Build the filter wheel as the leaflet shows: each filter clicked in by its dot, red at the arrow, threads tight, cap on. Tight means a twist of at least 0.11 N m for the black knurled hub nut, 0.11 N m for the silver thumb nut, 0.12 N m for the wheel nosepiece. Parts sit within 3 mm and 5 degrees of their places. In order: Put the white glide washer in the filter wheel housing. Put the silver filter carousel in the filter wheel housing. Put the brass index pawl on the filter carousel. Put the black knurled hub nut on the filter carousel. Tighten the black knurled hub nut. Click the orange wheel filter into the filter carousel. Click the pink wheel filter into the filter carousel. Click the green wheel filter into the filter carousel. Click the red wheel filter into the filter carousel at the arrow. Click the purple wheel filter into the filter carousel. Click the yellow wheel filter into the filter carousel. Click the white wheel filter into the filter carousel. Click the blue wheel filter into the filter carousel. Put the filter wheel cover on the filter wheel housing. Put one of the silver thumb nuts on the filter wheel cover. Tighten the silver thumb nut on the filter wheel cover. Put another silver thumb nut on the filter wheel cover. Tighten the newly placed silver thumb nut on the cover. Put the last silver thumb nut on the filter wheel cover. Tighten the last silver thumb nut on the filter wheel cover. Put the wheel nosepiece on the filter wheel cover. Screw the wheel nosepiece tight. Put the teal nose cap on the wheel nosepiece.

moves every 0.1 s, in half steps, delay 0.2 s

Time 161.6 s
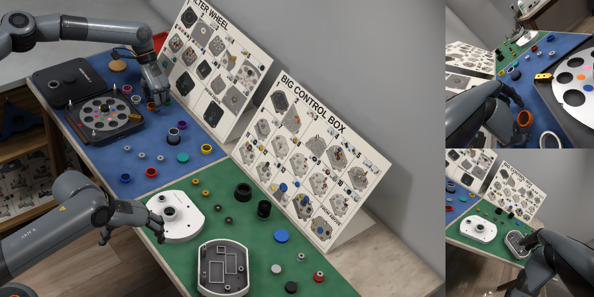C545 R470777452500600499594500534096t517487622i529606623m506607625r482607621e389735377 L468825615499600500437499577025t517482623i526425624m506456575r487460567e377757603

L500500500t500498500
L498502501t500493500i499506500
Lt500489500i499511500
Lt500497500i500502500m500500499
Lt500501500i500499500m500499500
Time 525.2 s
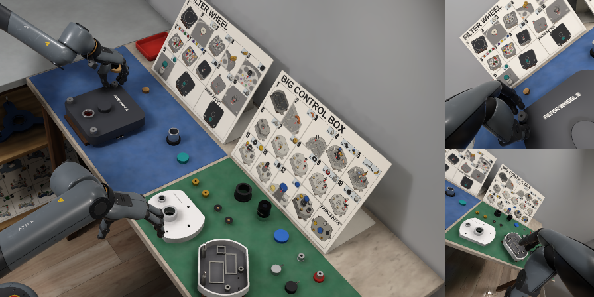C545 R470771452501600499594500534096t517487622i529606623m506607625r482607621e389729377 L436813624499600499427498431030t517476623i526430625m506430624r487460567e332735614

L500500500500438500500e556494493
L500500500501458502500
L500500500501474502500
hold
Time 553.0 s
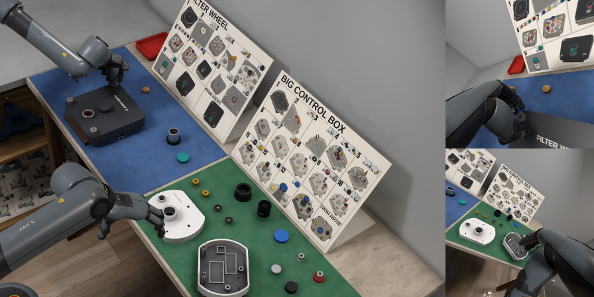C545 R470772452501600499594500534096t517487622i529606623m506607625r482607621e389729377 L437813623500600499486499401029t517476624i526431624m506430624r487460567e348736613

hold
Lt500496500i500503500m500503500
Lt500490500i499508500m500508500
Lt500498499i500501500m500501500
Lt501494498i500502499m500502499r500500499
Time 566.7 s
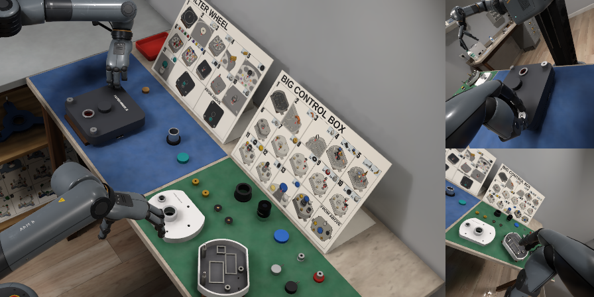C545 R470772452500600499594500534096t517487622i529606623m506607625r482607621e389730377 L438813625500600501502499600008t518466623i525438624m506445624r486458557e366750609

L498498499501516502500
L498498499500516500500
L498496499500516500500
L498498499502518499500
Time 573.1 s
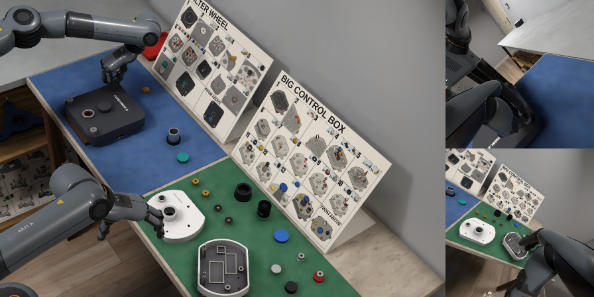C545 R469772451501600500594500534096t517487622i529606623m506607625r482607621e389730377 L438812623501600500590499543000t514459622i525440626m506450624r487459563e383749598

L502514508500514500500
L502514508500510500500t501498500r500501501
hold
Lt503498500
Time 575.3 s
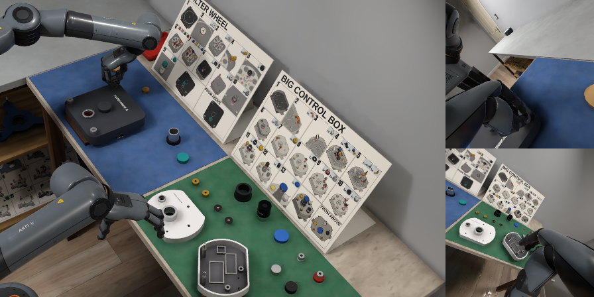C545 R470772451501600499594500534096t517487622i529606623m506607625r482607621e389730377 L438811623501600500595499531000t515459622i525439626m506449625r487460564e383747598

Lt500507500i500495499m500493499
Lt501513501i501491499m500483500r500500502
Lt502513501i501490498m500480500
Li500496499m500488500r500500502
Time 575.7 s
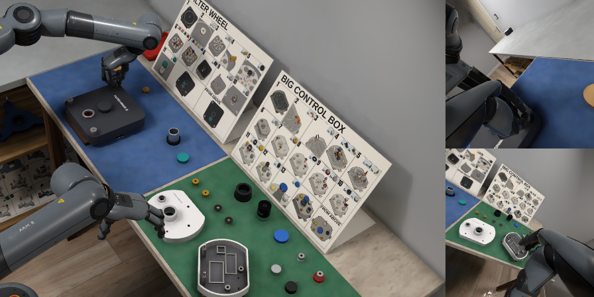C545 R470772451500600499594500534096t517487622i529606623m506607625r482607621e389730377 L439811624501600500595499531006t514463622i525436626m506446624r487460564e383747598

Lm500497500
Lr500500501
Lt501501500i500501500m500502500
hold
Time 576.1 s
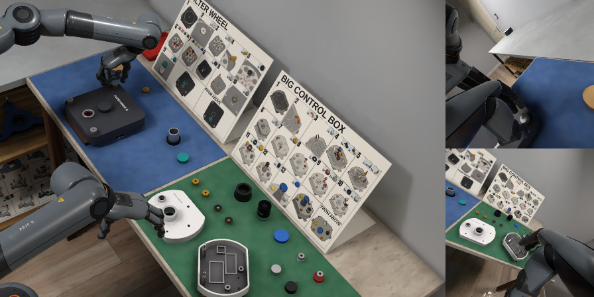C545 R470772452500600499594500534096t517487622i529606623m506607625r482607621e389730377 L438811624501600500595499531031t516476623i526429624m506428624r487460566e383747598

hold
L500502500500488500500
L500502500500472500500
L498502501500454500500e507506496
L498502501500440500500e503504497
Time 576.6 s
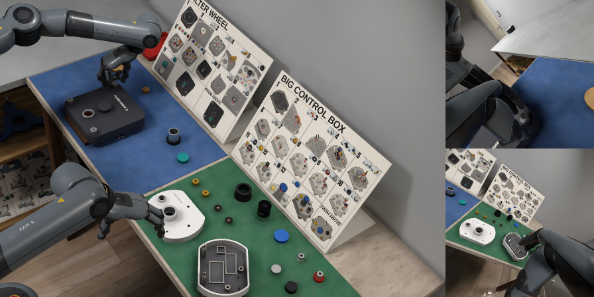C545 R470772452501600499594500534096t517487622i529606623m506607625r482607621e389730377 L438811624501600500593499537030t517477623i526430624m506430624r487460566e383747598

L498500501500426500500e493504506
L498502501500414500500e475500522
L498500501500410500500e456490535
L498500501498408499500e436482545
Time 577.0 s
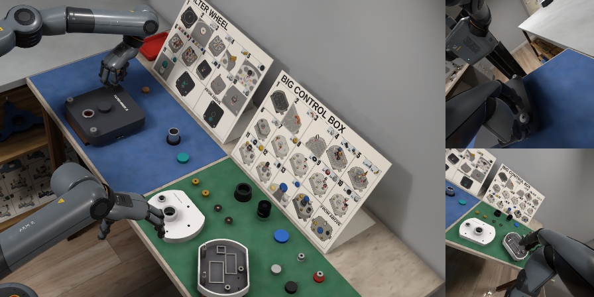C545 R470772451500600499594500534096t517487622i529606623m506607625r482607621e389730377 L438811624501600501564499577030t517477623i526430624m506430624r487460566e383749598

L496502501498408499500e420476549
L496502501499408498500e406480551
L498500499499408498500
L498500499499408498500
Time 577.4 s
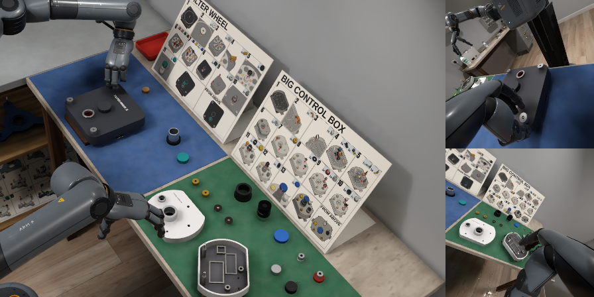C545 R470771452500600499594500534096t517487622i529606623m506607625r482607621e389729377 L438812625500600501501499600030t517477623i526430624m506430624r487460566e371745606

L498498499499408498500
L498500499499410498500e410464513
L498500499501408498500e418464504
L498500499501410498500e427470498
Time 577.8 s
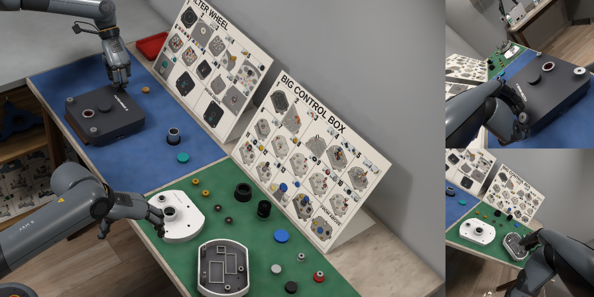C545 R470772452500600499594500534096t517487622i529606623m506607625r482607621e389730377 L437812625499600501437498578030t517477623i526430624m506430624r487460566e350740614

L499502498499420498500e441480496
L501500498501432498500e458484497
L499502498501436498500e468486497
L499502496501440498500e474494497
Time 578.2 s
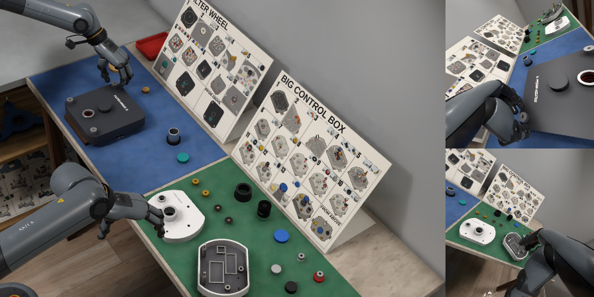C545 R470771452501600499594500534096t517487622i529606623m506607625r482607621e389730377 L437812625498600500403498525030t517477623i526430624m506430624r487460566e335734614

L501500496501444498500e480508502
L503500495501456498500e486512502
L501500498499470498500
L502498499499484498500
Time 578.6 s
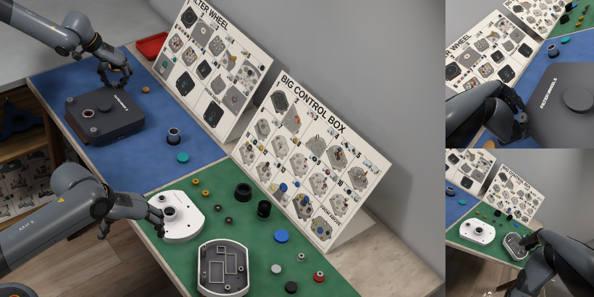C545 R470771452501600499594500534096t517487622i529606623m506607625r482607621e389729377 L437813624499600500402499482030t517477623i526430624m506430624r487460566e330733613

L500498500
hold
hold
L499504498t500499500i500501500
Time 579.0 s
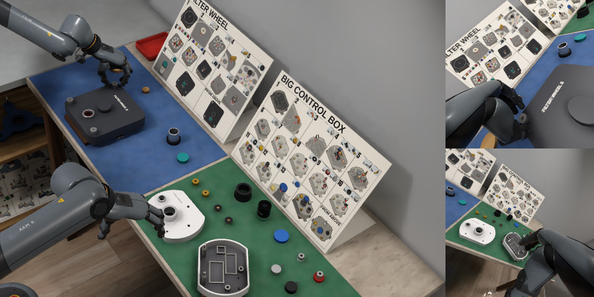C545 R470772452500600499594500534096t517487622i529606623m506607625r482607621e389730377 L437813624500600500404500472030t517477623i526430624m506430624r487460566e329734613

L499506498t500495499m500501500
L499504496t500499500
L497504497t500495499i500502500m500502500
L498502499t501483496i499509499m500508498r500500498
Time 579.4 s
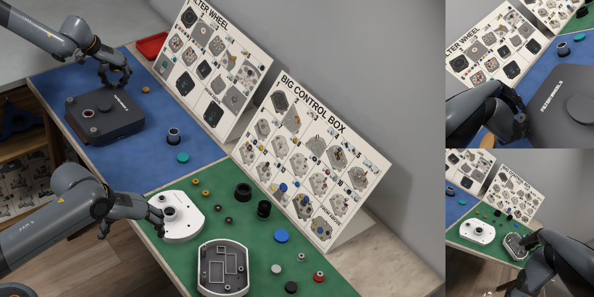C545 R470772452500600499594500534096t517487622i529606623m506607625r482607621e389730377 L437813624500600500404500472027t517474623i526430624m506431624r487460566e329734613

Lt500500501i500499500m500500501r500500501
Lt501492498i500504499m500505499r500500499
Lt500508502i500497501m500497501r500500501
hold
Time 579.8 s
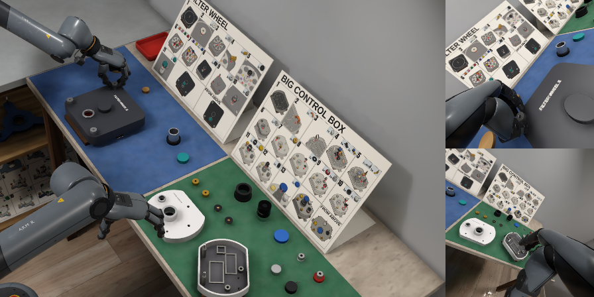C545 R470772452501600499594500534096t517487622i529606623m506607625r482607621e389730377 L436814623500600500404500472018t517469623i525434624m506434624r487460566e328734613

Lt499508502m500497501
Lt499496500i500505500m500504501
Lt500493500
Lt500492500i499506500m500505500
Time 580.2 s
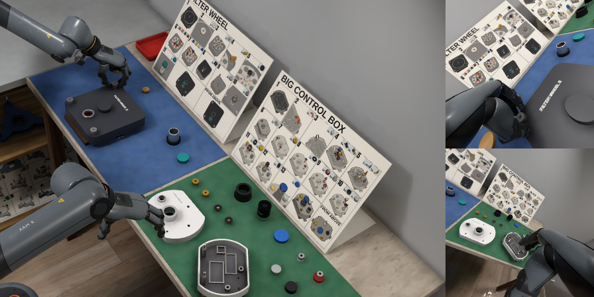C545 R470772452500600499594500534096t517487622i529606623m506607625r482607621e389730377 L437814623500600500404500472026t517475624i525433625m506433624r487460567e328734613

Lt500494500i500505500m500506500
Lt500500499i500501500m500506500
Lt502485495i499507498m500507497r500500499
Lt504471488i499514495m500512493r500500497
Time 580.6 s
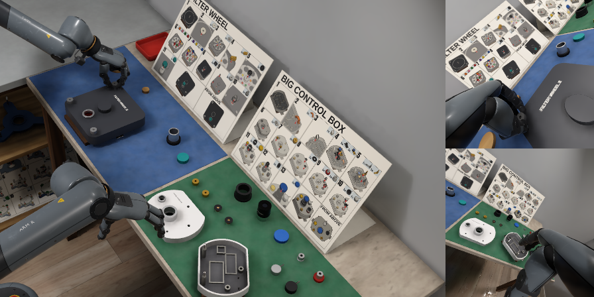C545 R470772452501600499594500534096t517487622i529606623m506607625r482607621e389730377 L437813623500600500404500472014t516468624i525439625m506438626r487460567e329734613

Lt504467486i499516494m500514492
Lt503471488i499513494m500512493r500500497
Lr500500497
Lm500513494r500500497
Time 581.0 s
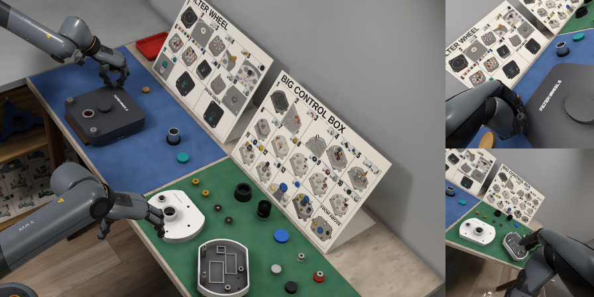C545 R470772452501600499594500534096t517487622i529606623m506607625r482607621e389730377 L437814623500600500404500472010t517466623i525440625m506439625r487460564e328734613

Lr500500497
hold
Lt504473488r500499497
hold
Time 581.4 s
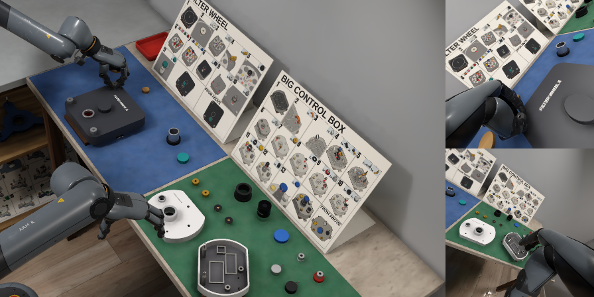C545 R470772452501600499594500534096t517487622i529606623m506607625r482607621e389730377 L436814623499600500404499472010t516466623i525440624m506439624r487460560e328734613

L500498500500504500500
L502498499500508500500t504469486i499516494m500515492r500499499
L502498499500510500500t504470486
L500498500500512500500t505468485i499517494m500516492r500499499
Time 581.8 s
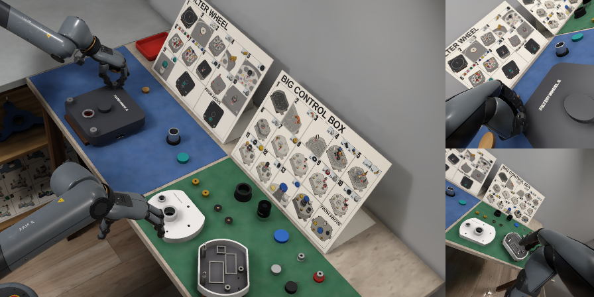C545 R470772452501600499594500534096t517487622i529606623m506607625r482607621e389730377 L436814623499600500404499474010t517466623i525439624m506439624r487459558e328734613

L499500498500512500500t505466484i499518493m500517492r500499499
L501500498500512500500
L499500498500512500500
L499500498500512500500t504463481i498520492m500518491
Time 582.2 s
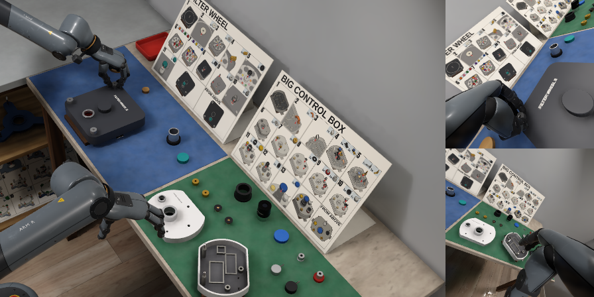C545 R470772452501600499594500534096t517487622i529606623m506607625r482607621e389730377 L436814623499600500402499482010t517465623i525439624m506439624r486457556e328734613

L499500498500512500500
L501500498500512500500i498520491m500518490
L501500498500512500500
L499500498500512500500
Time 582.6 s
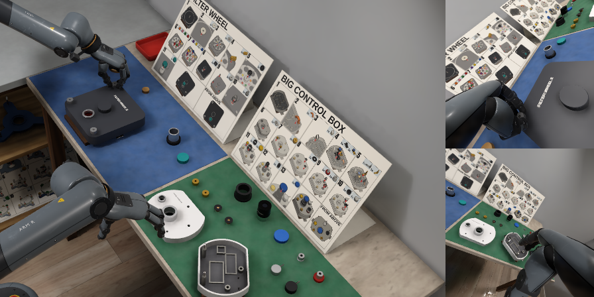C545 R470772452501600499594500534096t517487622i529606623m506607625r482607621e389730377 L436814623500600500400500490009t518465623i525440624m506439624r486457556e329734613

L499500498501510502500
L499500498501508502500
hold
L500500500500504500500
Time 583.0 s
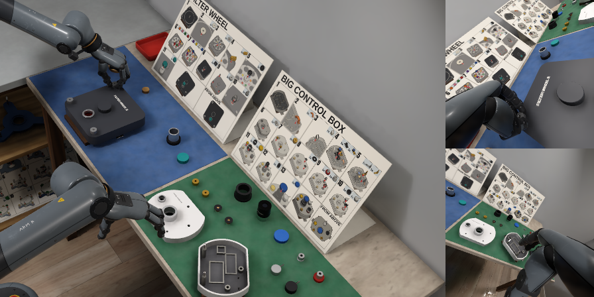C545 R470772452501600499594500534096t517487622i529606623m506607625r482607621e389730377 L436814623499600500400499498009t518465623i525440624m506439624r486457556e329734613

L500498500500506500500
hold
L500500500500504500500
L500500500500504500500t501464481
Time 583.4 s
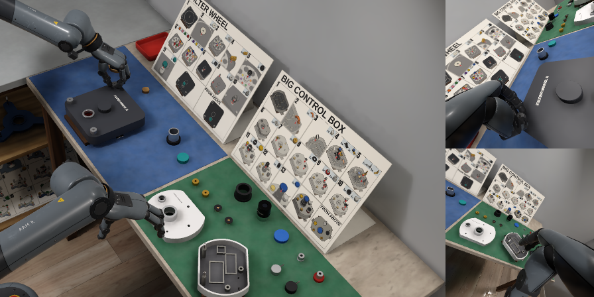C545 R470772452501600499594500534096t517487622i529606623m506607625r482607621e389730377 L436814624499600500400499501009t519465623i525440624m506440624r486457556e330734613

L500500500500504500500
L500500500500506500500
L500500500500506500500
L500500500500504500500
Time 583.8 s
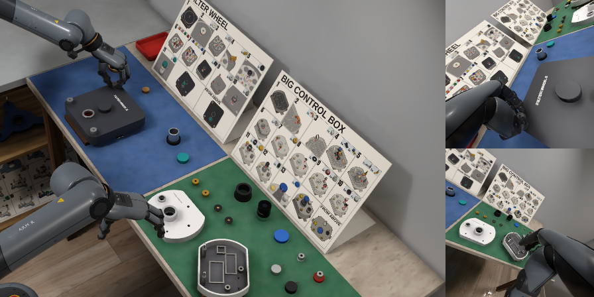C545 R470772452501600499594500534096t517487622i529606623m506607625r482607621e389730377 L436814624499600500400499504009t519465623i525440624m506440624r486457556e330734613

L500500500500506500500
L500500500500510500500
L500500500500510500500
L500500500500508500500
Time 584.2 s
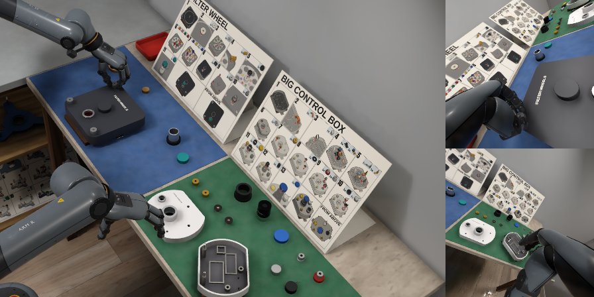C545 R470772452501600499594500534096t517487622i529606623m506607625r482607621e389730377 L436814624499600500400499508009t519465623i525440624m506440624r486457556e330734613

L500500500500506500500
L499500498500504500500t500465482m500518491
L499500498500504500500
L499500498500506500500
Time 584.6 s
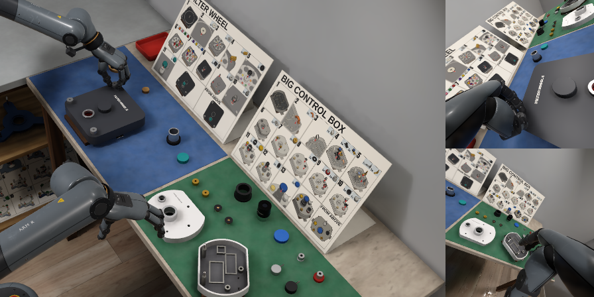C545 R470772452501600499594500534096t517487622i529606623m506607625r482607621e389730377 L436814624499600500401499512009t519465623i525440624m506440624r486457556e331734614

L501500498500506500500
hold
L499500498500504500500t499464482
L499500498501506502500
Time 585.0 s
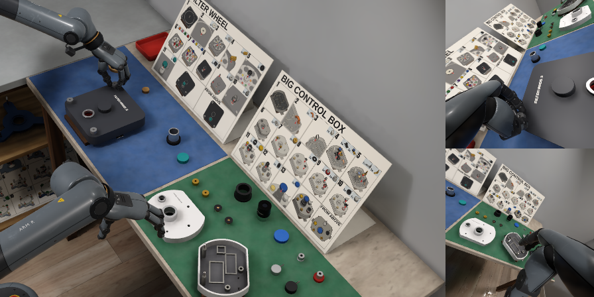C545 R470772452501600499594500534096t517487622i529606623m506607625r482607621e389730377 L436814624500600500401500515009t519465623i525440624m506439624r486457556e331734614

L501500498501506502500
L502500499500506500500
L500500500500500500500
hold
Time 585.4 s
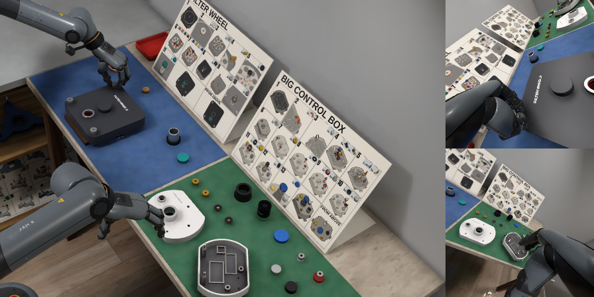C545 R470772452501600499594500534096t517487622i529606623m506607625r482607621e389730377 L436814624499600501402499518009t517465623i525441624m506439624r486457556e332734614

hold
hold
hold
hold
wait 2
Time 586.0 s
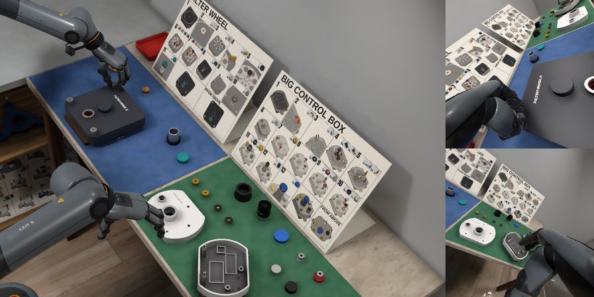C545 R470772452501600499594500534096t517487622i529606623m506607625r482607621e389730377 L436814624499600501401499517009t517465623i525440624m506439624r486457556e332734614

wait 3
Lt499481493i499509497m500510496
Lt500499500i500501500m500501500
Lt500501500i500499500m500499500
Lt500501500i500499500m500498500
Lt499501499i500498499m500498499
Lt499502500i500498500m500498500
Lt499509500i501491500m500492500r500501504
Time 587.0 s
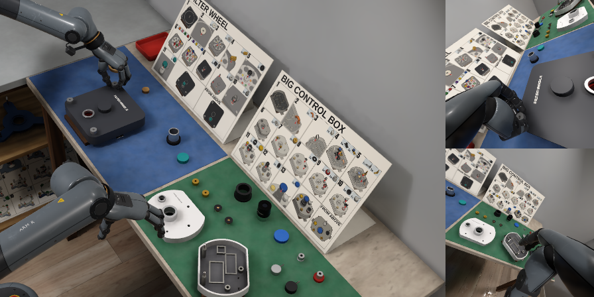C545 R470772452501600499594500534096t517487622i529606623m506607625r482607621e389730377 L436814623499600501402499517014t518468624i525438624m506436625r486457556e332734614

Lt499509500r500501505
Lt500506500i500495500m500497500r500501505
Lr500501505
Lr500501505
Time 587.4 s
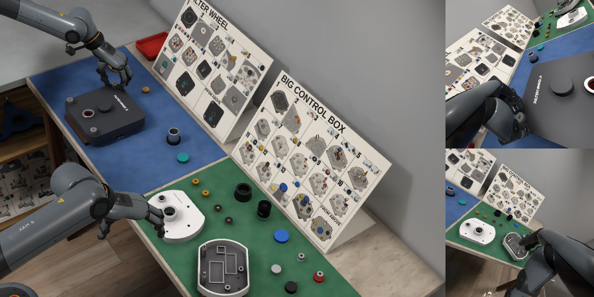C545 R470772452500600499594500534096t517487622i529606623m506607625r482607621e389730377 L436814624499600501402499517030t516476623i526430624m506429625r487458560e332734614

Lt500499500r500501504
hold
hold
L498494501
L498486501
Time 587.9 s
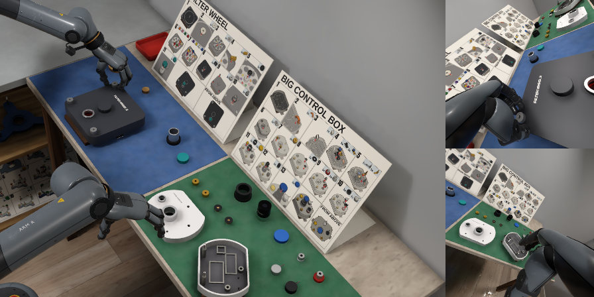C545 R470772452501600499594500534096t517487622i529606623m506607625r482607621e389730377 L436814624499600501402499517029t517476623i526430624m506430625r487460566e332734614

L502474499
L505466496t500501500
L516464489
L529466477500502500500t500502500i500499500m500499500
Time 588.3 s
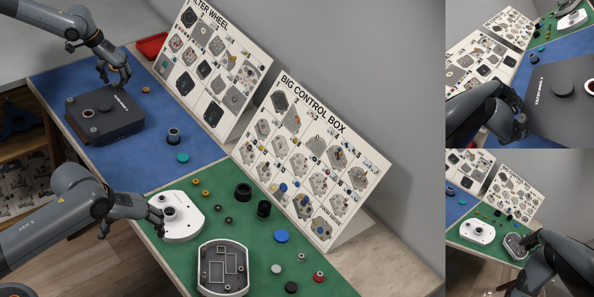C545 R470772452501600499594500534096t517487622i529606623m506607625r482607621e389730377 L436811624499600501402499517029t517476623i526430624m506430625r487460566e331734613

L544478463
L554492449500502500500t500502500i500498500m500498500
L559498444500504500500e557490495
L560500442500504500500t500502500i500498500m500498500e560490492
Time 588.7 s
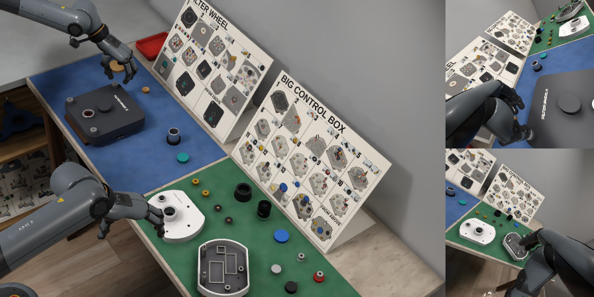C545 R470771452501600499594500534096t517487622i529606623m506607625r482607621e389730377 L442804619499600501402499518031t517477623i526429624m506430625r487460566e334732613

L560500440e559492488
L560500442500502500500t500502500i500498500m500498500
L562498447499504498500
L563500449499504498500t500502500i500498500m500498500
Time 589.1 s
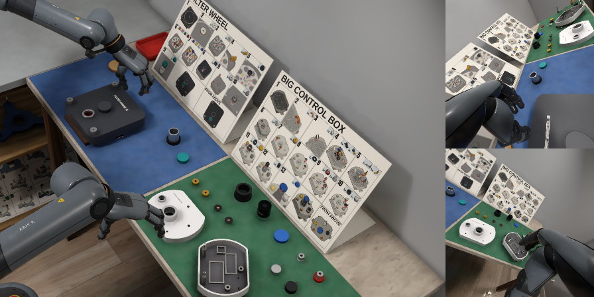C545 R470772452500600499594500534096t517487622i529606623m506607625r482607621e389730377 L455804606498600501402498521035t517479623i526427624m506428625r487460566e347731611

L561502452
L563500449500502500500t500502500i500498500m500498500e563500474
L558500448500504500500e560500471
L552502448t500502500m500498500
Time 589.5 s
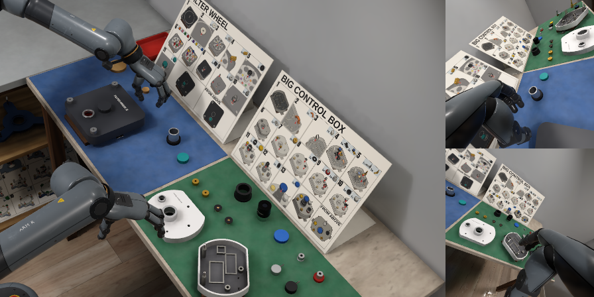C545 R470772452501600499594500534096t517487622i529606623m506607625r482607621e389730377 L469804595499600500403499523039t516481623i526425624m506425625r487460566e361731608

L547504454501502498500
L541506461501502498500i500499500
L530520473
L520534484500502500500
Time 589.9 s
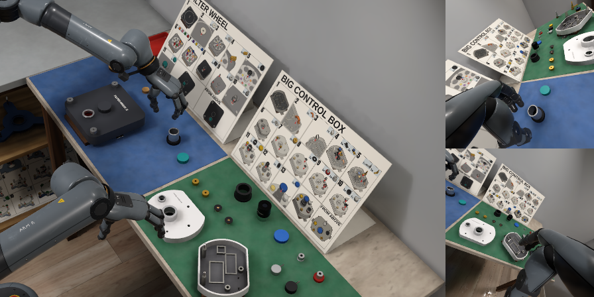C545 R470772451501600499594500534096t517487622i529606623m506607625r482607621e389730377 L481805584498600501403498525043t516483623i526424624m506423625r487460566e373732601

L510542493
L504540499e511512495
L500536500
L500528500
